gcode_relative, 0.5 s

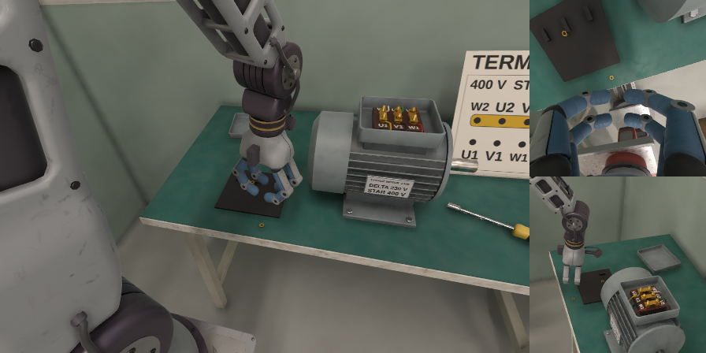R 647 -89 129, -5 7 -100, -31 -95 -5, 15, tips 19 -16 131, 18 16 130, -18 16 130, -18 -16 131. Base. Camera 275 -214 535, 70 23 -68, 25 -96 -7

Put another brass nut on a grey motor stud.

G91 G1 X-8.2 Y14.1 Z-67.9 A-2.2 B-1.7 C19.6 S15.5
